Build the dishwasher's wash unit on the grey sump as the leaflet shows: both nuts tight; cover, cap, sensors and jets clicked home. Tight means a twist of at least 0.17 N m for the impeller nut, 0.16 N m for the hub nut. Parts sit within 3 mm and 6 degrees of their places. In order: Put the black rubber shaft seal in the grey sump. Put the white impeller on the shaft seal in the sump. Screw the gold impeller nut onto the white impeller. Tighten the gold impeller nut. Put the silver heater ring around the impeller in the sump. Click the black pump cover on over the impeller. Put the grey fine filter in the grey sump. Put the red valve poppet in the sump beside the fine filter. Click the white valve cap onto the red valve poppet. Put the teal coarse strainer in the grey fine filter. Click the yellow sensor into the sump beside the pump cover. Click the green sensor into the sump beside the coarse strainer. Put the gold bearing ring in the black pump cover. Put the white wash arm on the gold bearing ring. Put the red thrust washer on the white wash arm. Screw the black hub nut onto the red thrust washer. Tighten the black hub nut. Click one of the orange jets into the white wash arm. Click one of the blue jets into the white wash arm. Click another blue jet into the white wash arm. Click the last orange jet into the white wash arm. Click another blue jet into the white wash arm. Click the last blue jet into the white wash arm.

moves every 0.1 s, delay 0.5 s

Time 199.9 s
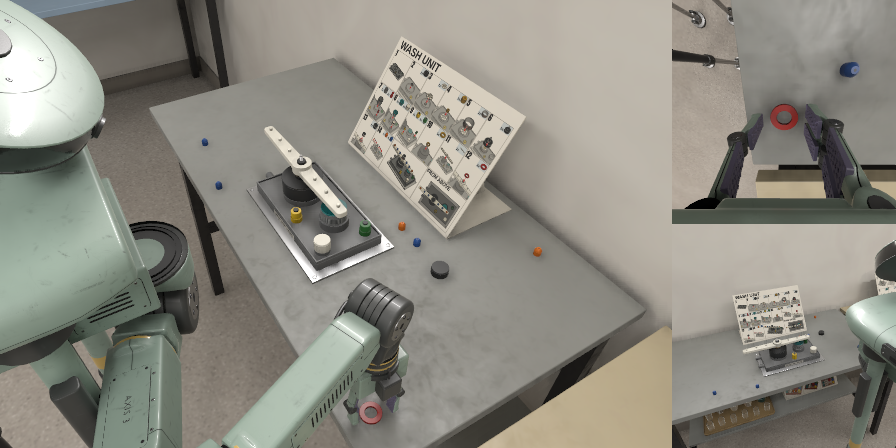C544 R513699353500600500587500550053e450644288

hold
hold
hold
hold
hold
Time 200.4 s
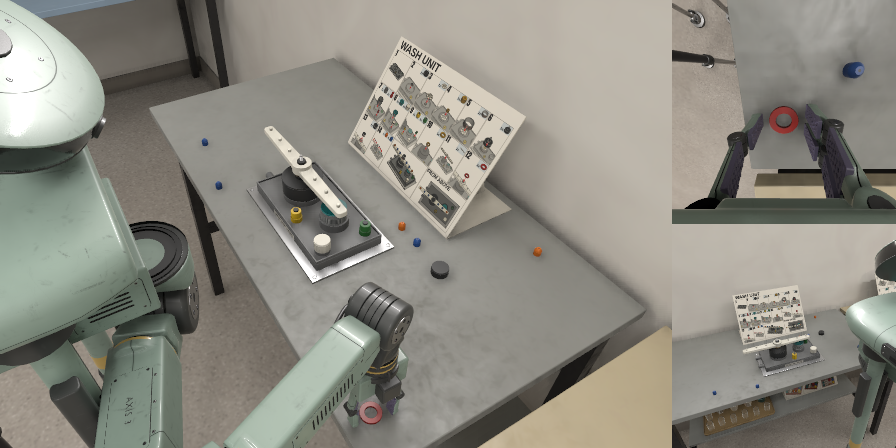C544 R513700353500600500587500550053e450644288

hold
R500498500
R500491500
R500483500
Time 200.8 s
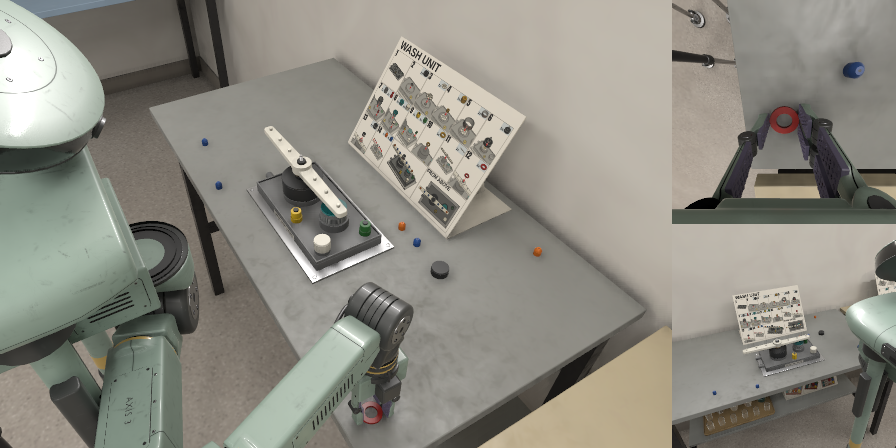C544 R513700353500600500587500550036e450644288

R500480500
R500482500
R500490500
hold
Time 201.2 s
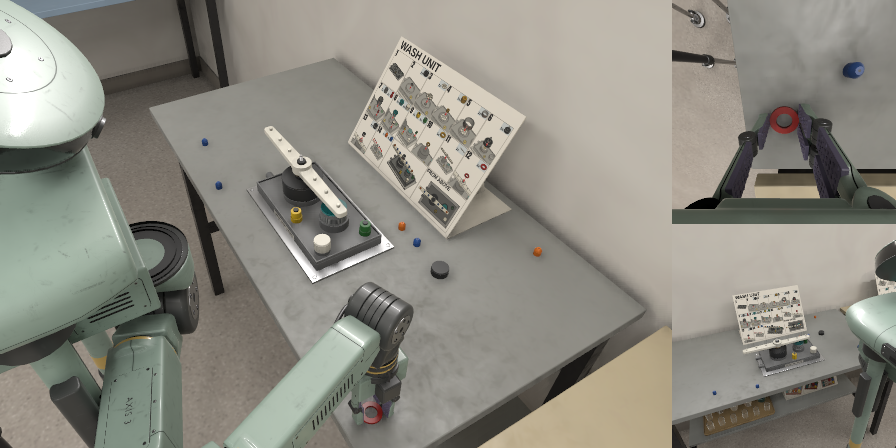C544 R513700353500600500587500550036e450644288

R500500500
hold
R500499501
R498493506
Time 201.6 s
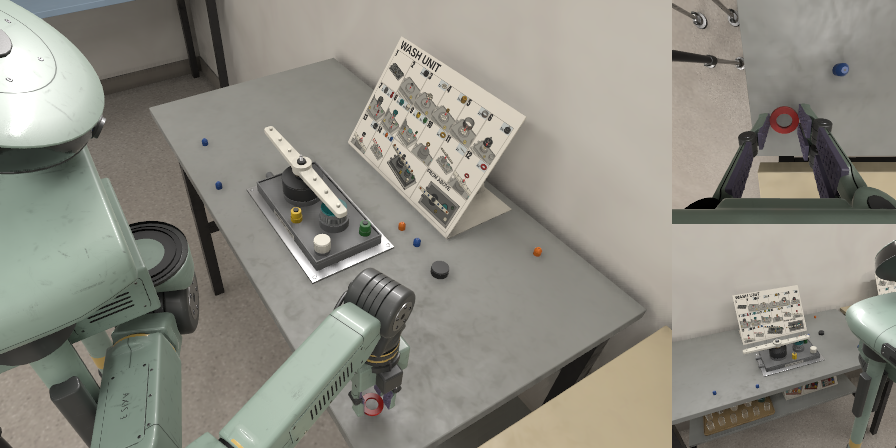C544 R513692353500600500587500550036e450641289

R495487513
R490485526
R485487539
R482487547
R482487549
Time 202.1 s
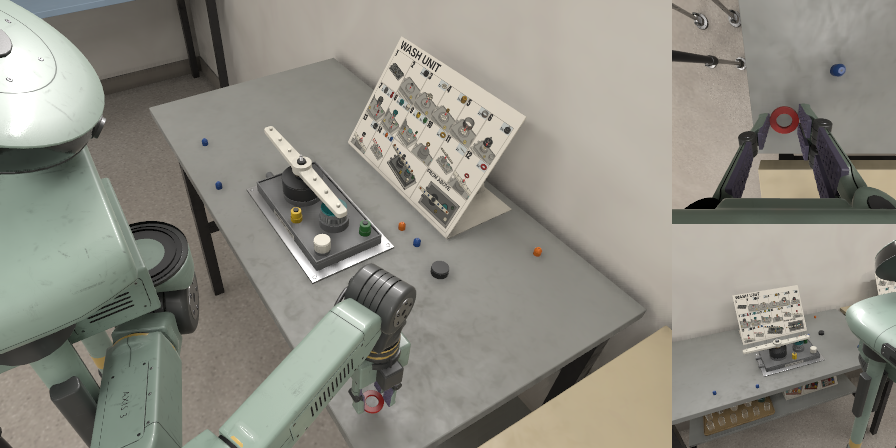C544 R513691353500600500587500549036e450640289

R482487549e529475521
R482488549e535483523
R482487550e542492526
R483487550e547497531
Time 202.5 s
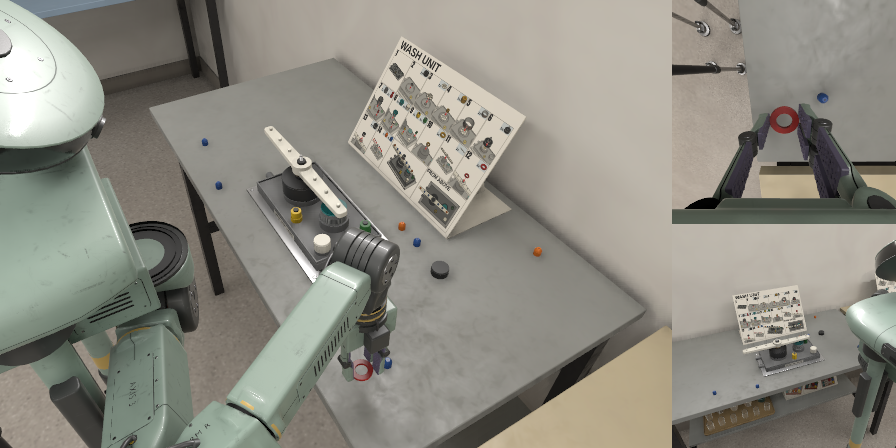C544 R508684366500600499587500550036e456634292

R484487550e547497536
R484487551e549500543
R485487550501500500500e542495546
R487487551e539496551
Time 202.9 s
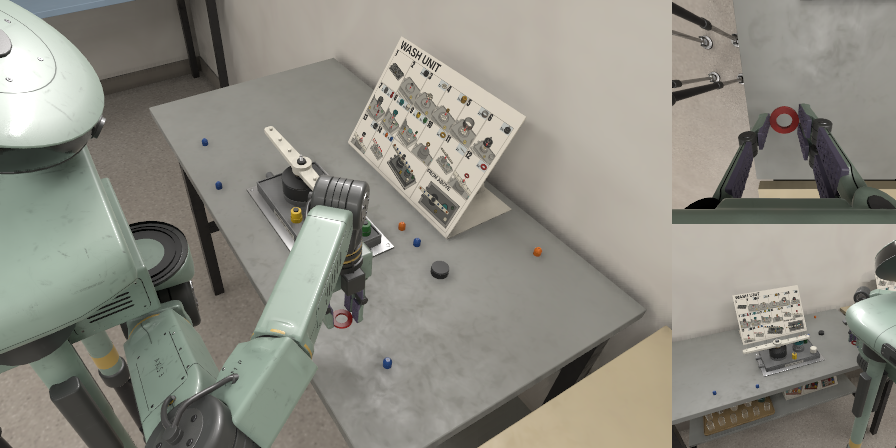C544 R500679388500600499587500550036e470625301

R488487550e533495553
R489488550e530499556
R490488550e523497556
R490487551e521501559
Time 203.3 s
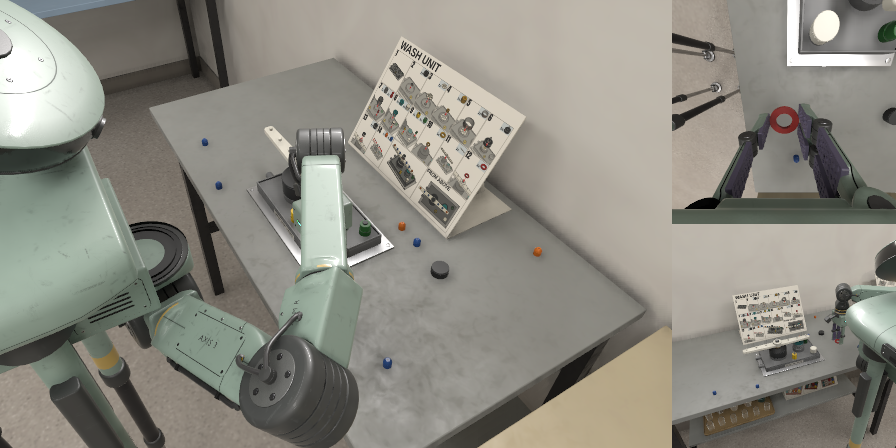C544 R493673410500600499587500550036e490623317

R491487550e514498557
R492487552
R493487552e502495555
R493487551e502503556
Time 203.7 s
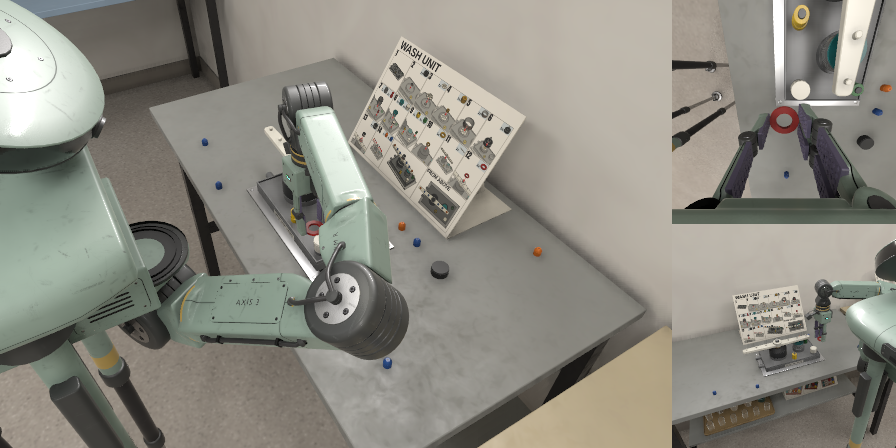C544 R487667435500600499587500549036e508620348

R494488550e497500552
R493489551
R494501545
R496514536
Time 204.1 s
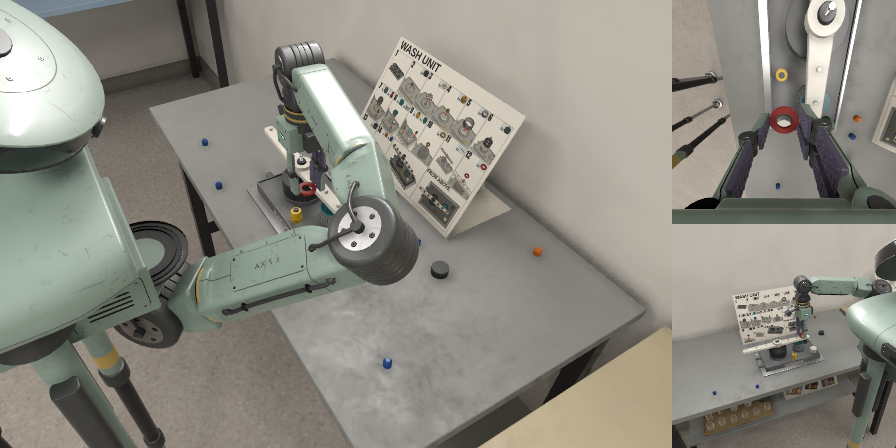C544 R484661454500600499587501549036e511618367

R498521521
R500521508
R501514501
R501506500
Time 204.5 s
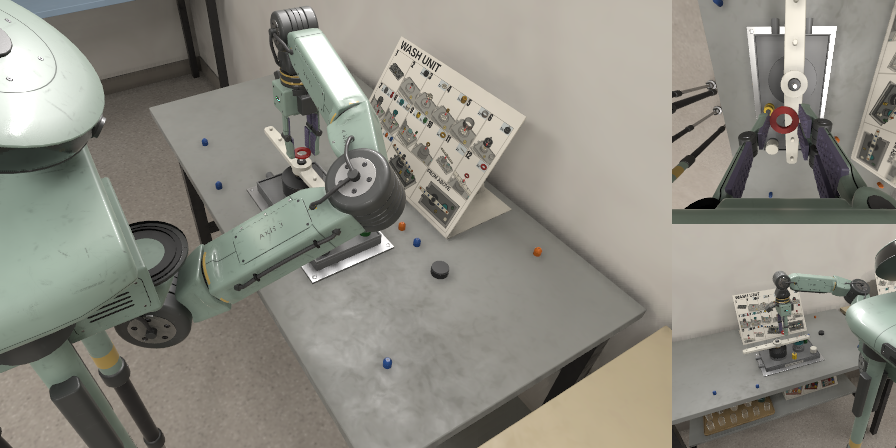C544 R481657476500600499587501550036e510618391

hold
hold
hold
R500503500500500501500
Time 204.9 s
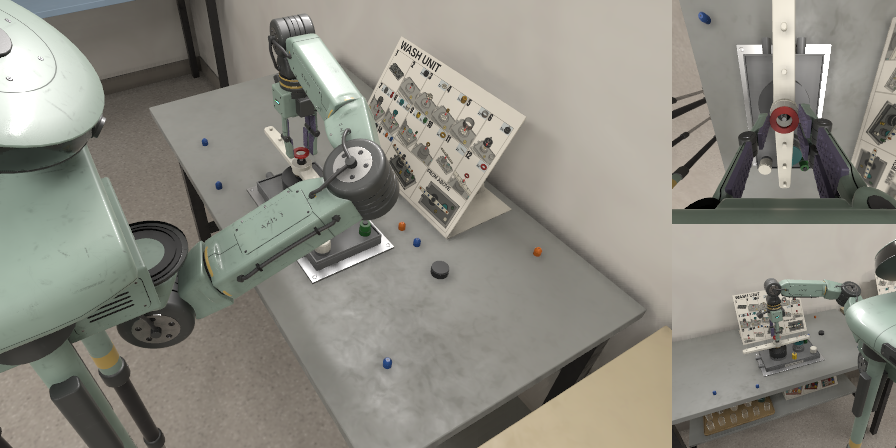C544 R480666484500600500587500550036e509621400

R500506499501500502500
R500506499
R500504500
R500504500
R500505500
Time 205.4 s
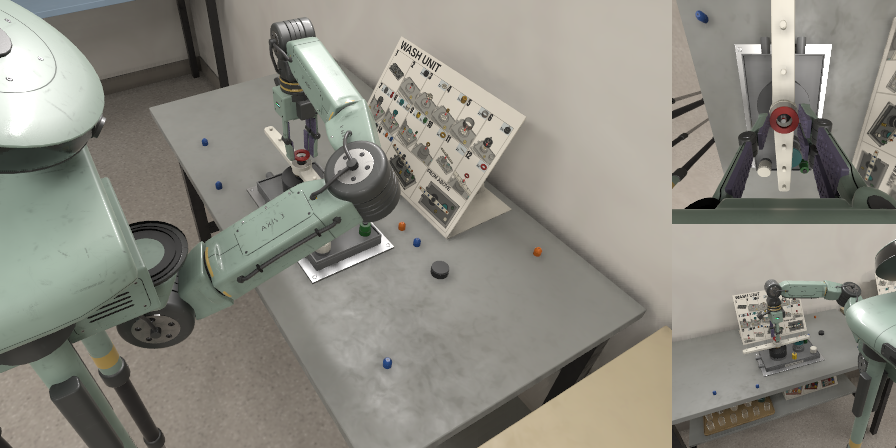C544 R480666484500600500587500550036e509621400

hold
hold
hold
hold
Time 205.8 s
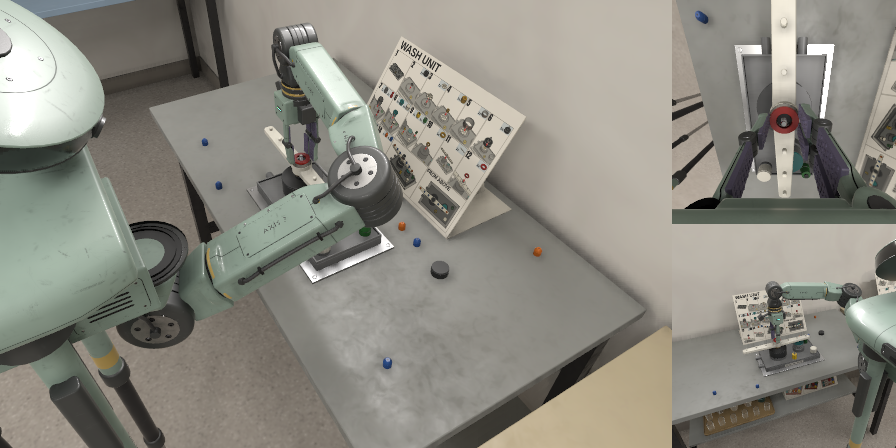C544 R480668484498600501587501550036e510623399

R500501500500500499500
R500502500499500499500
R500501500499500499500
hold
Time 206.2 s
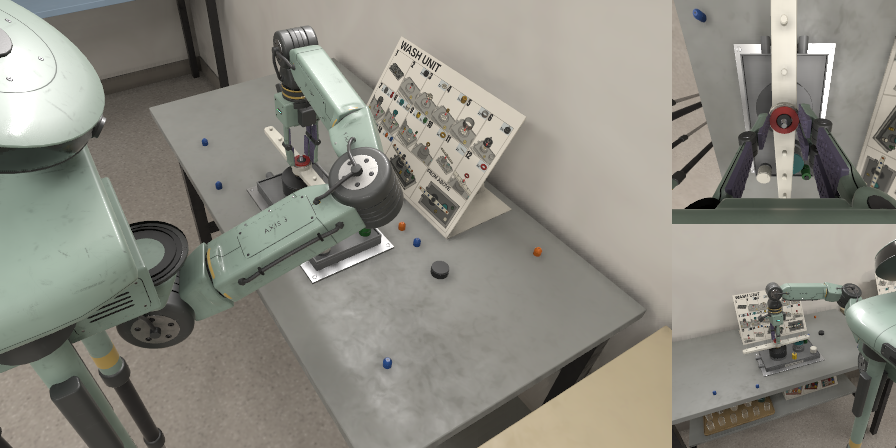C544 R480670484499600501587501550036e511623399

hold
R500500500500500500514
R500500500500500500510
hold
hold
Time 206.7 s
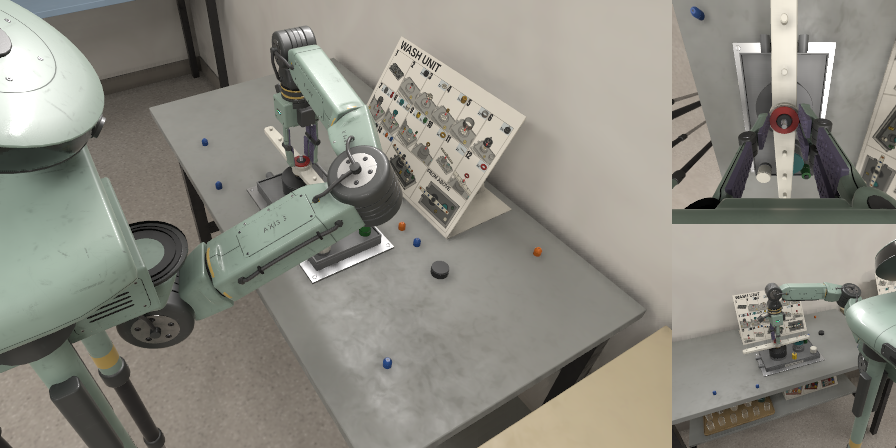C544 R480670484500600500587500550036e510623400

R501495499500498500500
R503485497500495500500
R510481490500492500506
R520486478500490500500
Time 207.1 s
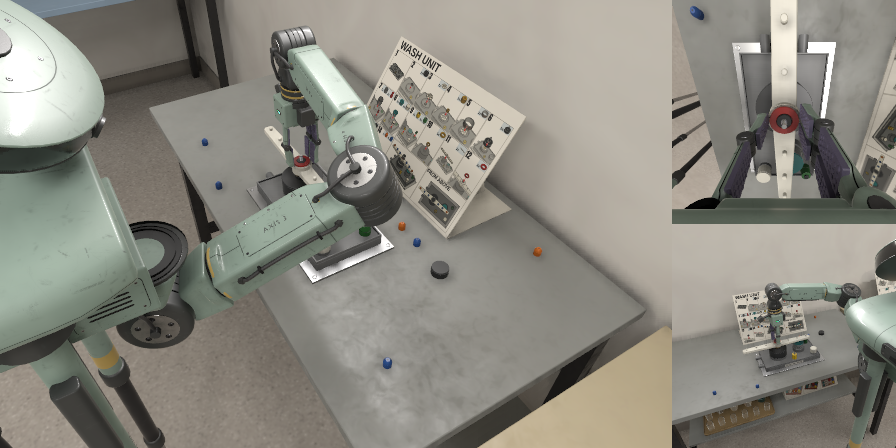C544 R480670484500600500587500550046e510623400

R530494468500487500500
R535501464500486500500
R536504463499485500500
R538506462499485500500
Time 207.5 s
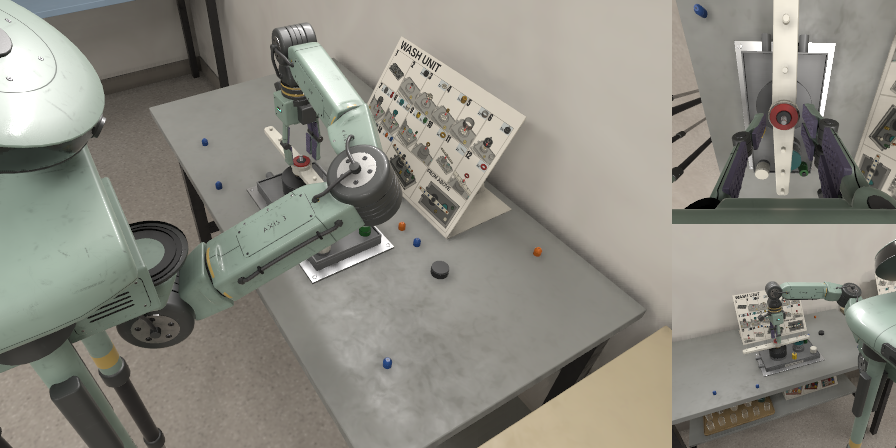C544 R480667483500600500585500553046e510622399

R538506464500485500500
R540505465500485500500e500505460
R542505467499485499500e497500464
R542505469499485499500e495498469
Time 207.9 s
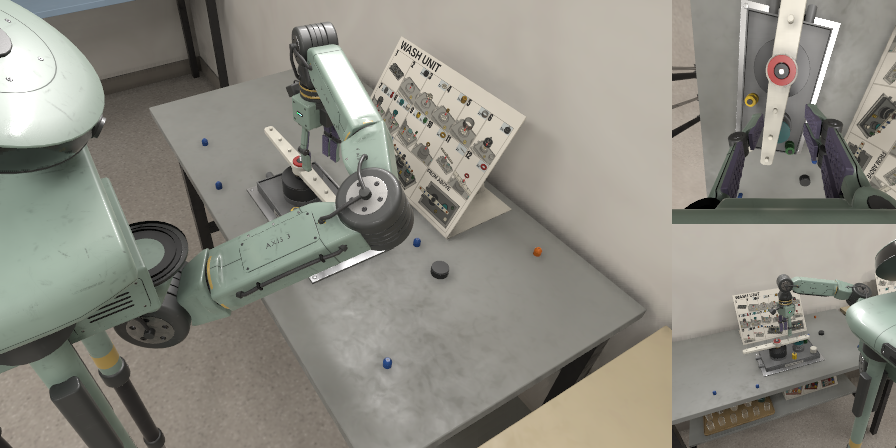C544 R492664471500600501574500567052e514624386

R545506470499485500500e494497471
R545505473500486500500e496503478
R546505474500485499500e498507483
R546506475499485499500e496499486
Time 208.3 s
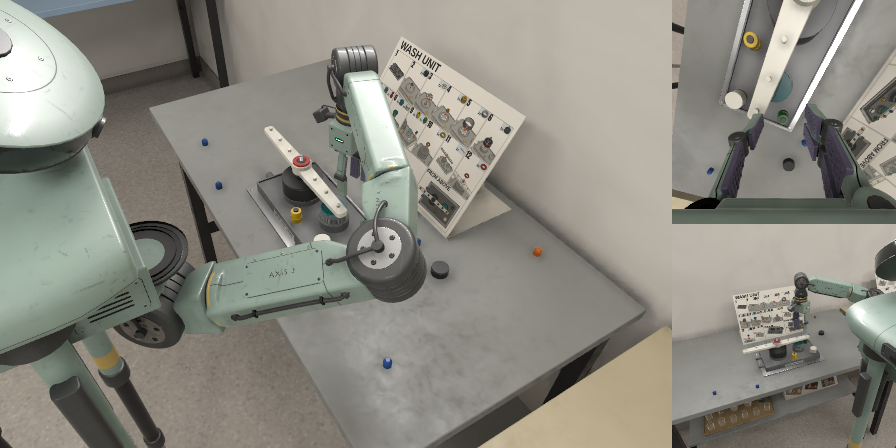C544 R511666453500600501554500584052e516630364

R545513476499486499500e497500488
R539523480500488499500
R529535485500492500500
R516545492
